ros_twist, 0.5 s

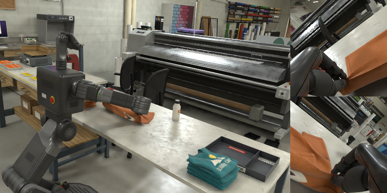R 470 -230 89, 38 0 -93, 93 0 38, 0, tips 16 39 125, 22 53 126, 2 50 127, -13 47 122, -28 49 109. L 466 136 90, 37 0 -93, -93 -1 -37, 0, tips 16 -39 124, 23 -52 126, 5 -49 125, -13 -47 122, -28 -49 109. Base. Camera -809 -1375 778, 72 62 -31, 66 -75 6

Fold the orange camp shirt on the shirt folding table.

right_twist: {linear: {x: -0.075, y: 0.003, z: -0.081}, angular: {x: 0.00, y: -0.09, z: 0.00}}
right_gripper: {position: 0.000}
right_thumb: {thumb_x: 0.000, thumb_y: 0.000, thumb_z: 0.000}
right_index: {index_x: 0.000, index_y: 0.000, index_z: 0.000}
right_middle: {middle_x: 0.000, middle_y: 0.000, middle_z: 0.000}
right_ring: {ring_x: 0.000, ring_y: 0.000, ring_z: 0.000}
right_little: {little_x: 0.000, little_y: 0.000, little_z: 0.000}
left_twist: {linear: {x: -0.077, y: -0.001, z: -0.083}, angular: {x: 0.00, y: -0.10, z: 0.00}}
left_gripper: {position: 0.000}
left_thumb: {thumb_x: 0.000, thumb_y: 0.000, thumb_z: 0.000}
left_index: {index_x: 0.000, index_y: 0.000, index_z: 0.000}
left_middle: {middle_x: 0.000, middle_y: 0.000, middle_z: 0.000}
left_ring: {ring_x: 0.000, ring_y: 0.000, ring_z: 0.000}
left_little: {little_x: 0.000, little_y: 0.000, little_z: 0.000}
cmd_vel: {linear: {x: 0.000, y: 0.000}, angular: {z: 0.000}}
